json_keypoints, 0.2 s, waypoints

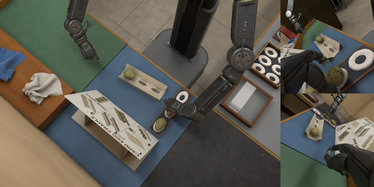R 553 -201 93, 0 0 -100, 24 97 0, 0, tips 27 66 79, 24 92 102, 5 34 54, -8 32 49, -18 31 46. L 494 284 67, 0 -1 -100, -1 100 -1, 64, tips 13 -1 105, 20 -77 105, 5 -77 105, -8 -34 56, -18 -33 50. Base. Camera 890 391 1419, -24 -20 -95, -64 77 1
{"right": {"points": [553.3, -200.7, 212.5, 550.5, -210.5, 92.6, 555.2, -191.1, 92.5], "thumb": [27.5, 65.5, 79.3], "index": [23.9, 92.2, 102.1], "middle": [4.7, 33.6, 53.8], "ring": [-8.2, 31.9, 49.0], "little": [-18.3, 31.4, 45.6]}, "left": {"points": [493.9, 285.2, 186.8, 493.2, 326.3, 66.5, 493.8, 242.5, 67.1], "thumb": [13.0, -0.9, 104.7], "index": [20.0, -77.4, 105.2], "middle": [4.9, -77.3, 104.9], "ring": [-8.4, -33.5, 55.8], "little": [-17.7, -32.8, 49.9]}, "base": [0.0, 0.0, 0.000]}

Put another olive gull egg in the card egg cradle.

{"right": {"points": [553.3, -200.9, 212.5, 550.4, -210.7, 92.6, 555.2, -191.2, 92.5], "thumb": [27.1, 65.5, 79.6], "index": [23.9, 92.4, 102.0], "middle": [4.9, 32.9, 54.2], "ring": [-8.2, 32.0, 49.0], "little": [-18.3, 31.6, 45.2]}, "left": {"points": [493.7, 285.5, 177.7, 493.2, 326.8, 57.5, 493.8, 242.9, 58.0], "index": [20.0, -77.5, 105.2], "middle": [4.9, -77.5, 105.0], "ring": [-8.5, -33.6, 55.2], "little": [-17.4, -32.9, 50.1]}, "base": [0.1, 0.0, 0.000]}
